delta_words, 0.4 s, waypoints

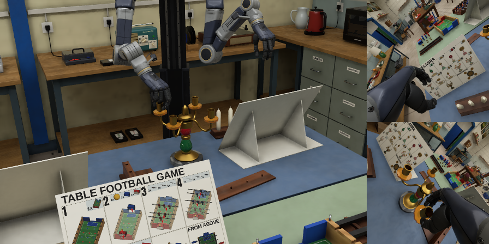R -110 576 1547, -1 100 -3, 84 0 -54, 31, tips 15 24 124, 24 69 125, 6 70 125, -10 40 66, -22 39 59. L 331 443 1783, 0 100 0, -46 0 89, 44, tips 15 -17 124, 24 -76 125, 6 -76 125, -10 -40 66, -22 -39 60. Base. Camera 811, -1 39 92, 100 3 0

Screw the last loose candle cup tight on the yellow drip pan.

R up 1 near 1 tipaway 1 ccw 37 tipright 1 close 1t500500500i500500500m500499500l500500500 L right 0t501501500i500500500m500500500r500500500l500500500 B500500500
